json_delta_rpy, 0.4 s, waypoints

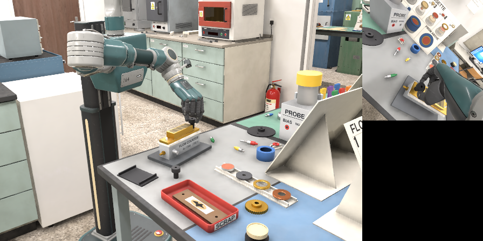R 451 -66 111, 0 0 -100, 100 -10 0, 11, tips 11 29 124, 18 65 125, 6 45 70, -9 41 62, -22 40 56. Base. Camera 1084 -1032 524, -54 77 -34, 82 57 -2

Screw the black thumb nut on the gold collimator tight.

{"arm": {"position": {"x": -0.2, "y": 0.3, "z": 0.7}, "grip": 0.18, "thumb": {"thumb_x": 4.9, "thumb_y": -4.4, "thumb_z": 0.0}, "index": {"index_x": -2.8, "index_y": 5.8, "index_z": 0.2}, "middle": {"middle_x": 0.0, "middle_y": 0.0, "middle_z": -0.4}, "ring": {"ring_x": -0.1, "ring_y": 0.0, "ring_z": -0.2}, "little": {"little_x": 0.4, "little_y": 0.0, "little_z": -0.4}}}
